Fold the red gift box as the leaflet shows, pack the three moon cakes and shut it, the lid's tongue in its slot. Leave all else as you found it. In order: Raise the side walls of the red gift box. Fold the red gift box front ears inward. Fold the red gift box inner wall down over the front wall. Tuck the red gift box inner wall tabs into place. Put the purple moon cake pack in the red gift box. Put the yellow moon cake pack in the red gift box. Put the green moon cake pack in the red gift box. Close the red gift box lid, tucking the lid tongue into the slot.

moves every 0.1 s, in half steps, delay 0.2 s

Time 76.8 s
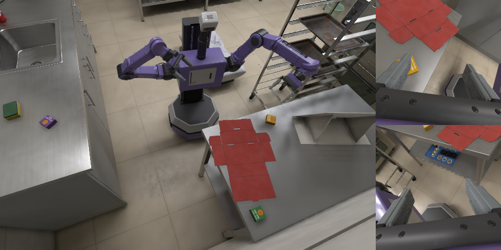C559 R511697451575562476456520413094e411722478 L637710425431560459439483577094e618679509

hold
R500498500 L500498500
R500490500e500490500 L500490500e500490500
R500480500e500480500 L500480500e500480500
R500466500e500466500 L500466500e500466500
R500456500e500456500 L500456500e500454500
R500444500e500446500 L500444500e500446500
R500434500e502436498 L500434500e502442502
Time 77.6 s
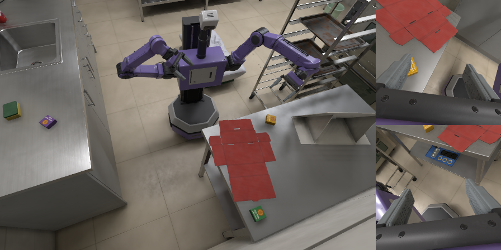C559 R511692450575562476456520413094e412718478 L637705425431560459439483577094e618675509

R500430500e504434499 L500430500e502442502
R500434500e502436498 L500432502e502442502
R500438502e502440500 L500438500e502442500
R500442500e500442500 L500440500e500442500
R500440500e500442500 L500442500e500442500
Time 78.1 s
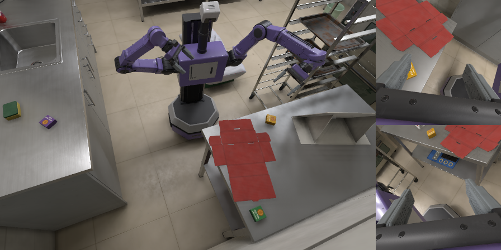C559 R511680450574562476456520413094e412705477 L637693425431560459439483577094e618663510

R500442500e500444500 L500444500e500442500
R500442500e500442500 L500442500e500442500
R500444500e500444500 L500444500e500442500
R500442500e500442500 L500440500e500442500
R500444500e500444500 L500444500e500442500
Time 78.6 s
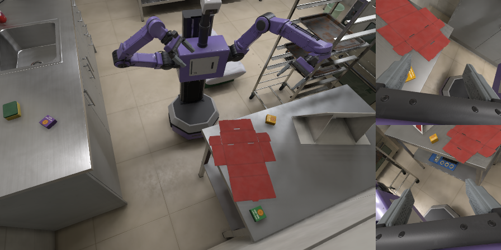C559 R511669450575562476456520413094e412694477 L637682425431560459439483577094e618652510

R500442500e500442500 L500442500e500442500
R500444502e500444500 L500444500e500442500
R500442502e500442500 L500442500e500442500
R500442500e500442500 L500442500e500442500
R500442500e500442500 L500442500e500442500
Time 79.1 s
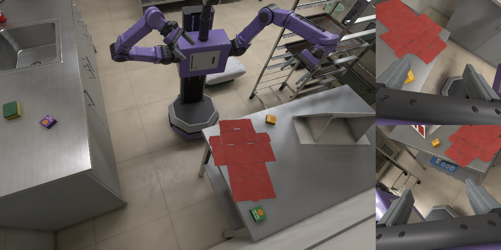C559 R511657451575562476456520413094e412683477 L637670425431560459439483577094e618641510

R500442500e500442500 L500442500e500442500
R500442500e500442500 L500442500e500442500
R500442500e500442500 L500442502e500442500
R500442500e500442500 L500442502e500442500
R500442500e500442500 L500442502e500442500
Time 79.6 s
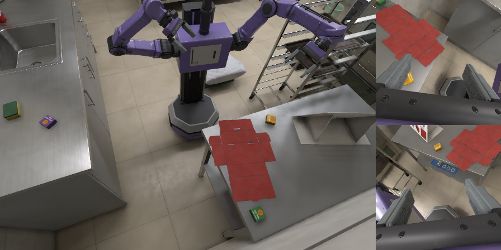C559 R511647451575562476456520413094e412672477 L637659425431560459439483577094e618630510

R500444500e500442502 L500444500e500442500
R500448500e498446502 L500448500e498442498
R500458500e495454503 L500458500e496444497
R500470500e496466501 L500470500e496458497
L500482500
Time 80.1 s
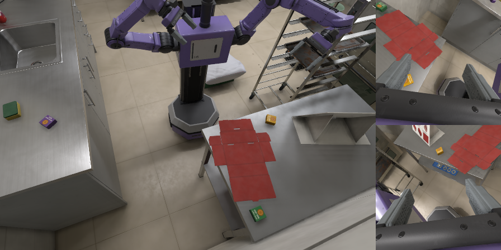C559 R511635451575562476456520413094e412661477 L637648425431560459439483577094e618618510

R500492500
hold
hold
hold
E500501
E501516
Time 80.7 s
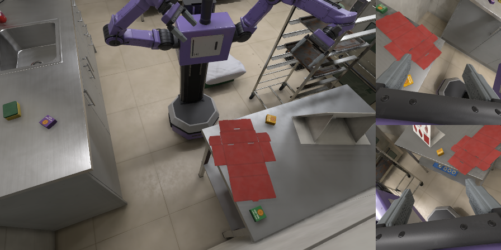C559 R511634451575562476456520413094e411659478 L637647425431560459439483577094e618615509

E503544
E505574
E506591
E505585
E503559
hold
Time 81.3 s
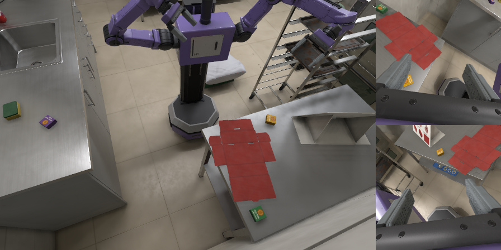C559 R511634451575562476456520413094e411658478 L637647425431560459439483577094e618615509

hold
hold
hold
hold
hold
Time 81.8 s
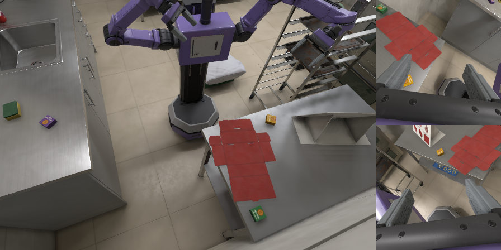C559 R511634451575562476456520413094e411658478 L637647425431560459439483577094e618615509

B501500500
B509500504
B525500511
B541501518
B551501522
B553501523
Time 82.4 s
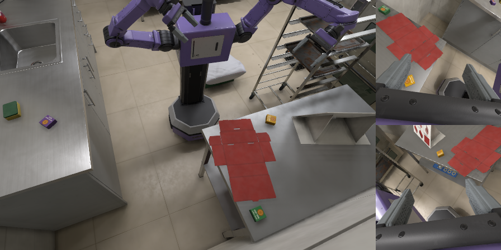C559 R514633443575562478458519411094e415658466 L641646421433560457437483575094e620615503

L502502499 B547501520
L498496508 B533501515
B515500506
hold
hold
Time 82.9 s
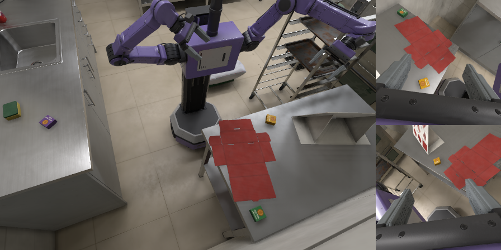C559 R526634420576563483463520409094e424658440 L653648406435560453432482571094e626615490

hold
hold
hold
hold
hold
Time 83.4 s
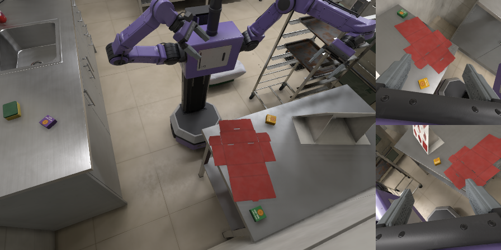C559 R525634422576562483463520409094e424658441 L653647407435560453432483572094e626615490

hold
hold
hold
hold
hold
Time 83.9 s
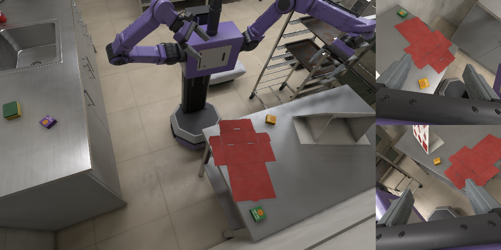C559 R525634422576562483463520409094e424658441 L652647407435560453432483572094e626615490

hold
hold
L498504493499500502500
L494510484498498506500
L488516471497498510500e510506495
L479526458494496513500e514508494
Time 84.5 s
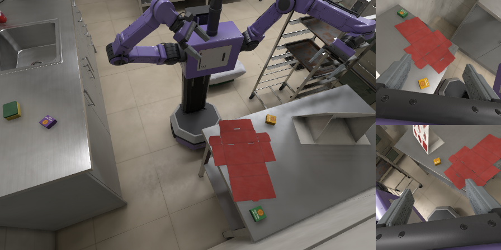C559 R525634422576562483463520409094e424658441 L652647407435560453432483572094e626616489

L472534446493496517500e521510492
L466544433492494521500e524514488
L458550423491490522500e530516484
L452558415493488525500e532520482
L444564408492484527500e535524481
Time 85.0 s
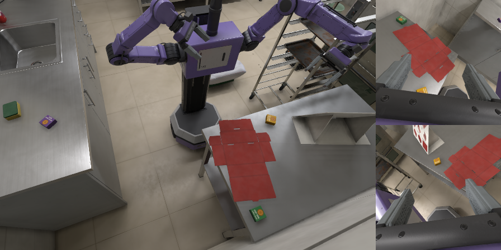C559 R525634422576562482463520409094e424658441 L648653397431551449433478571094e630618487

L437570404492482527500e539528480
L430576404495480525500e541532481
L423580406495476524500e545534482
L417582413498474522500e547536483
L411584421499472518500e548540485
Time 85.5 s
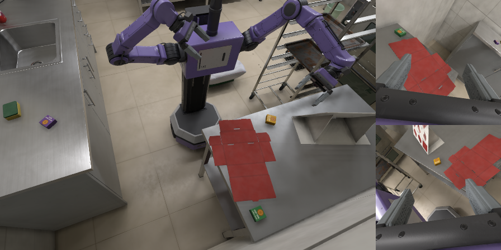C559 R525634422576562482463520409094e424658441 L635667377429535439430469564094e638623483

L408580431500472513500e550544486
L407576441503472509500e551546488
L407568454505472504500e551548490
L409560469506472500500e550550494
L413548483507472496500e549552498
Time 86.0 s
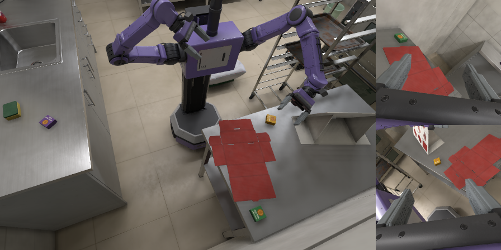C559 R525634422576562482463520409094e424658441 L617683364438529427423461550094e647632480

L420536495509472492500e549554502
L431522507508474488500
L444512519509474484500
L460500530508476479500e542552513
L474492538509476478500e539550516
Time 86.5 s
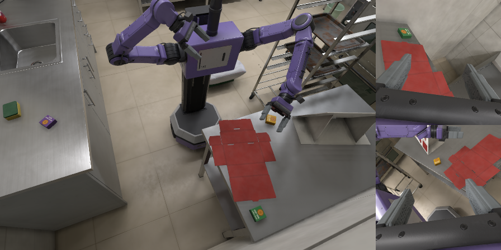C559 R525634422576562483463520409094e424658441 L602690362454536419413463533094e657642480

L489484545509476478500e535546517
L502480551509476478500e534544520
L513476554509476478500e533544522
L523474557511476478500e529542521
L530474559510476480500e525538522
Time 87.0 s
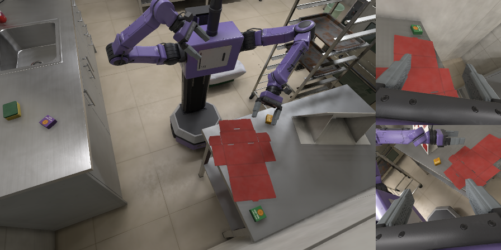C559 R525634422576562483463520409094e424658441 L599688369471545415405474518094e664651483

L534474560510478482500e522534523
L537478559509480484500e520530525
L537478557509480484500e518528522
L537482553508482486500e513524519
L532486547508484488500e512520516
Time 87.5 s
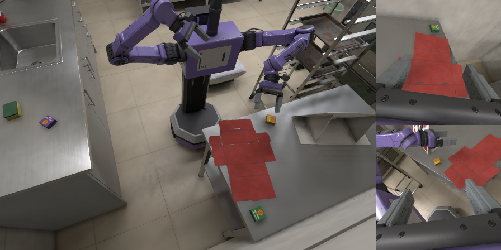C559 R525634422576562483463520409094e424658441 L605683382492553416401487502094e669658488

L528488540507486492500e510516515
L522492532506490493500e507514511
L518494524504492495500
L512498516503494497500
L506498508
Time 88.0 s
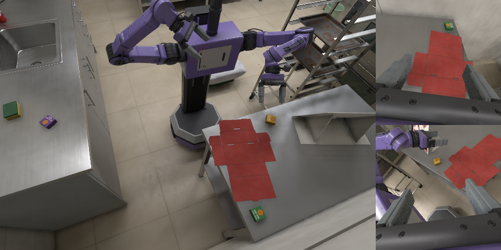C559 R525634422576562483463520409094e424658441 L611680389502556417400493493094e671662491

hold
hold
hold
hold
R504500501502500499500
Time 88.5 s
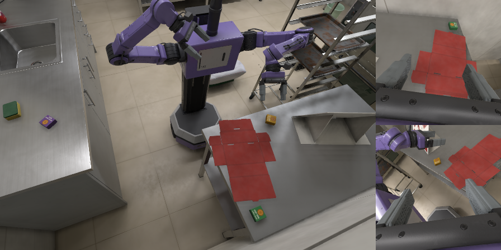C559 R525634422576562483463520409094e424658441 L612680391505557418401494491094e671662492

R510500501510502495500
R522498502522504490500
R534496504536508486500
R546494505552512480500
R559492505568514476500
R570488502581518472500e518494474
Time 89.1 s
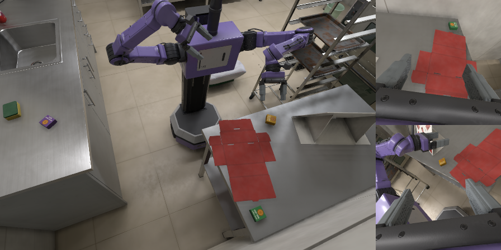C559 R531633423581558491462540417094e424658439 L612680391505557418401494491094e671662491

R580484497597522468500e522494469
R589478489612526467500e525496464
R592474477627530467500e528496460
R597470462639532466500e531498457
R599470442652534466500e535502454
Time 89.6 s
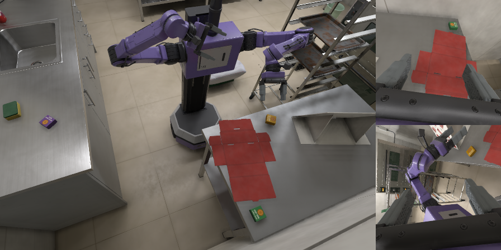C559 R547630421591539512466589471094e429656434 L612680391505557418401495491094e671662491

R599476419665536465500e538508451
R598488395677538467500e540510449
R593500371686538465500e543516446
R584516352694540464500e545522447
R574532336699540461500e545526447
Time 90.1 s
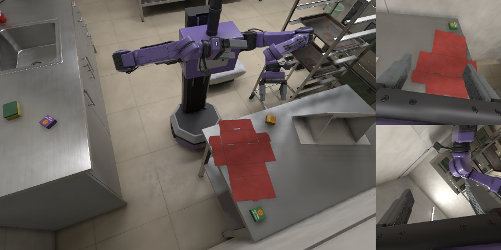C559 R566626404599501511491564576094e436657424 L612680391505557418401495491094e671662491

R559550328705538455500
R544568323706538446500
R530590323704540437500e549534454
R515614329698542431500e550532458
R502636340690546423500e551534461
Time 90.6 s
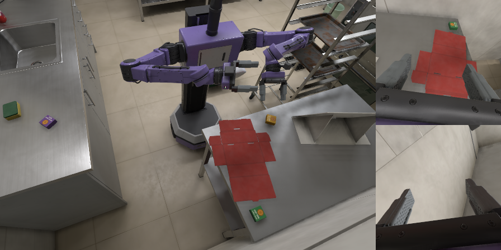C559 R576635375595481474513447584094e446662414 L612680391505557418401495491094e671661491

R488656357681552416500e551538463
R476676376670558413500e550544465
R465688400656564411500e545546469
R458696425641570412500e546548472
R453694448628574415500e545544476
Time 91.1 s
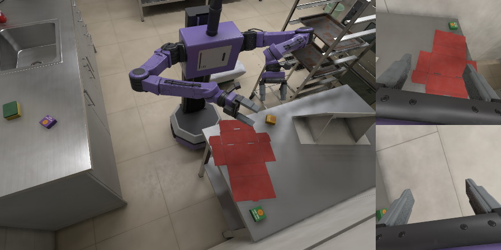C559 R575665347570498429476405479094e455670407 L612680391505557418401494491094e671662491

R450690471613576421500e542544479
R447678488599578427500e536540484
R448666506584576435500e536540486
R451648519571574444500e533536489
R455628526558568453500e530528490
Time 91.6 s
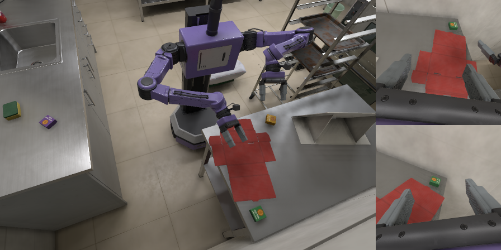C559 R565703340534535413416471455094e463678403 L612680391505557418401494491094e671662491

R460608530547562462500e525526493
R466588530538552472500e523520494
R474568526529540479500
R482546520519528485500
R488526511511518491500
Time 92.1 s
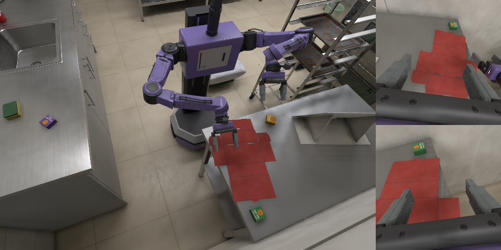C559 R558723345513555417401502485094e467684402 L612680391505557418401494491094e671662491

hold
hold
hold
hold
L507532475
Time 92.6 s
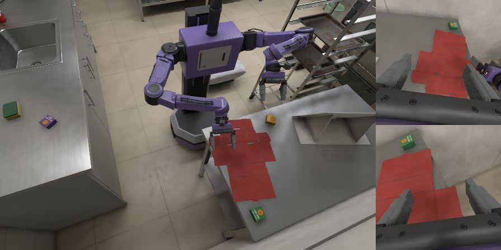C559 R557725346510557419401505491094e468685401 L612680391505557418401494491094e671662491

L515564450
L521594429
L524606419
L524608419
L524608419
L524608419
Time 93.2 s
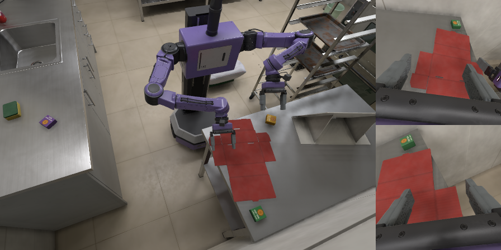C559 R557725346510557419401505491094e468685401 L615695379505558418401494491094e670666485

L524608419
L524608418
L524608419e477550443
L524608419501502498500e473552442
L523602423
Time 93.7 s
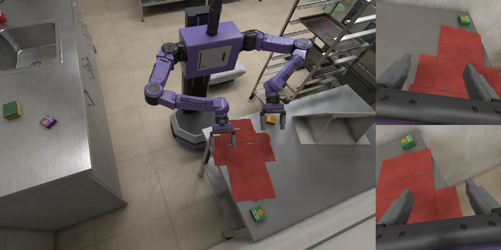C559 R557725346510557419401505491094e468685401 L620714364505558418401494491094e667674475

L516576444
L510544467
hold
hold
hold
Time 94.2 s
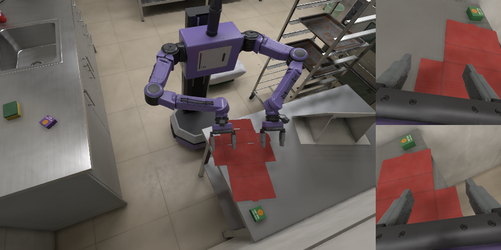C559 R557725346510557419401505491094e468685401 L623730352504558419400495491094e663680467

hold
R501528496 L502516494
R501554490 L503534490
R501578488 L501552488
R502584486 L501562488500498500500
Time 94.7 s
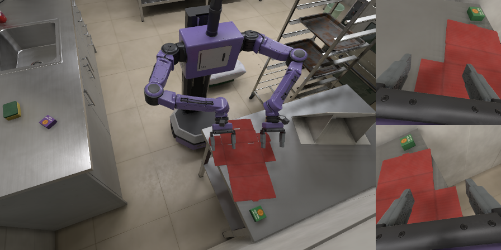C559 R557728346510557419401505491094e468686401 L623732352504558418400495491094e663681467

R501588488500498500500 L501568490
R502584492 L498568491
R506566495 L495556494
R511546499 L490540497
R514524502 L488522499
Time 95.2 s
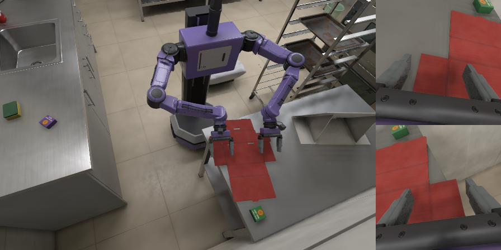C559 R557743344511557419401505491094e471694402 L623743350505558419401495490094e660687464

R516508503 L484508499
R513492504 L485492500
R508480500 L485480500
R506468500 L488470499
R512462501 L485462500
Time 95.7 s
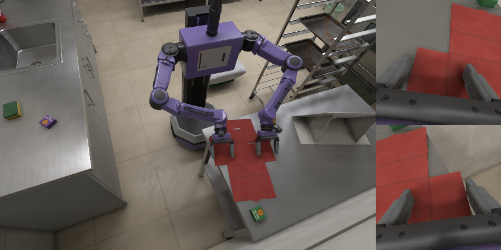C559 R560746344511557419401505491094e473695401 L621746350506558419401496490094e659688463

R518460503 L481462501
R524462505 L477462500
R528462504 L470464497
R530466505 L467468499
R510482503 L487484500
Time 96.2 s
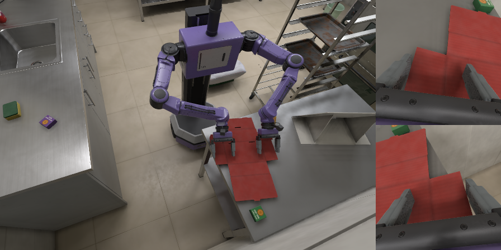C559 R561740344509558419400504491094e474691401 L620740349507558419401496489094e659685462

R491504502 L508506500
R475524499 L524526503
R470536497 L530538503
R470544497 L529544502
R476546497 L522546502
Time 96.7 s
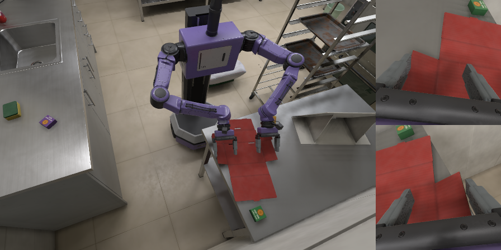C559 R561739344511557419401505490094e473692401 L620739349505558419401496490094e660685463

R486536498 L514536502
hold
hold
hold
hold
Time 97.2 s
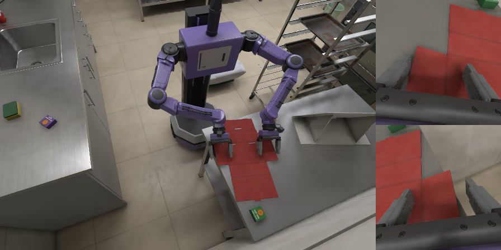C559 R557746343511557419401505490094e471694402 L624746350505558419401495490094e660688464

R510500501 L502500501
R523502501500498500500 L502502501500498500500
R535502502 L498502501
R539498501 L491498502
R535484502 L484484499
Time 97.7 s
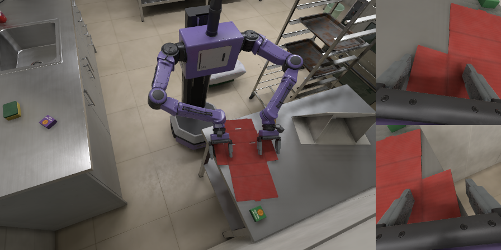C559 R559747343511557419401505490094e473695402 L624747350505558419401495490094e660688464

R529468502e522490496 L480468498
R536454504e522488496 L474458496e495486494
R539454507 L465456498
R544458507 L457458498
R543464509501498498500 L450464500499500502500
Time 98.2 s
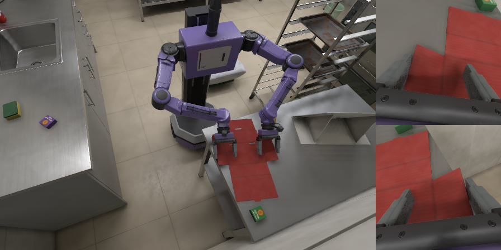C559 R564742343511557419401504490094e477693401 L622742350507558419401496489094e660686463

R526474518501492498500 L446476520499494502500
R504484530501486498500 L444488542501488504500
R480492538501480498500 L442494562501482504500
R469496543501478498500 L441496572501480502500
R466496544501476498500 L440498574499478502500
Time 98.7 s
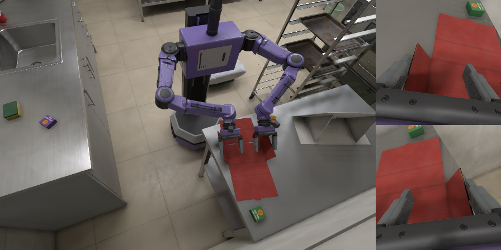C559 R569736346514557419401504486094e477690400 L613736353510557419401496485094e658683461

R465496542501474498500 L450496571500482500500
R451490523503466503500 L487490559504500499500
R435484502506456508474 L529484544509524497474
R429482485509444513500 L558482530514546494500
R437484481510436515470 L563484521517560492464
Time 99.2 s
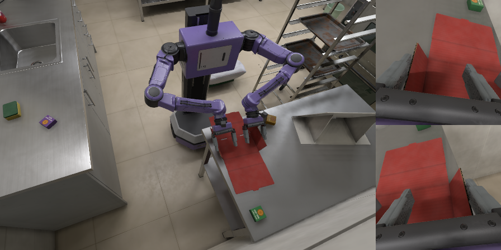C559 R559734353530559425406503466083e461689404 L606735367516559421402497478089e660680462

R447490482510432515500 L556492515519566493500
R453496484510432515487 L550498513519568493486
R455502484510432515500e452480529 L545502509517570492500
R458504486510432515488e469486520 L545504509517570492489
R460510488510430515500 L543508509515568492500e508494521
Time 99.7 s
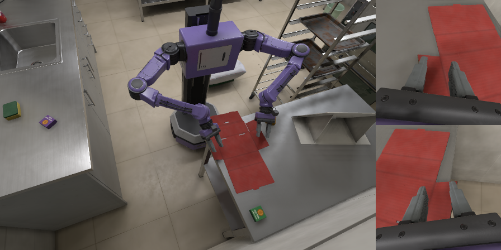C559 R548733350551568447430497429040e444685412 L617733370487569428402503520039e669676478

R462514489511430514490 L543514511517568492489e503508505
R462524489512430514500 L538524511517568492500
R465532492511430514482 L534534512517570492483
R471556493511434514500 L528556510514566494500
R476574497507442511500 L522574511514558496500
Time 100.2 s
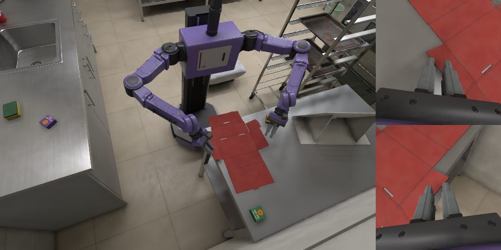C559 R541736347560576474464497407003e443684412 L624736372465577446418503558002e669677479

R484566499506460508500 L514566508509540497500
hold
hold
L499504504500504500500
L499500502
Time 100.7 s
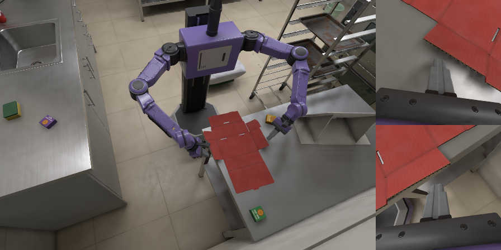C559 R537747346559581497494500400000e449688409 L628747373453581465440500580000e667682474

hold
hold
R527504502500502500500 L482504482501502498500
R550502507500504500500 L465502469500504500500
R562492508499504496500 L453492463497504503500
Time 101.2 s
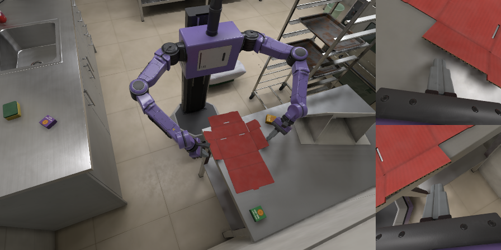C559 R538747347559581497494500400000e449688409 L628747373453581465441500581000e667682473

R558476509498504491500 L453476469494502507500
R553458512498502485500 L452458479490500512500
R552448515497500480500 L448448487489500516500
R558452517497500480500 L441452487489500516500
R563462519499500483500 L436462483490500514500
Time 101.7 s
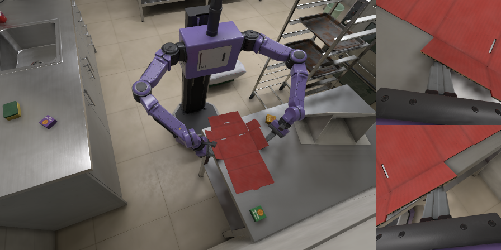C559 R549742349564577495492500400000e452688407 L619743368448577463442500582000e664682468

R571476521 L430476481
R573490522 L427490480
R573506522 L427504480
R570518519 L430516481499500502500
R556522515 L444522485
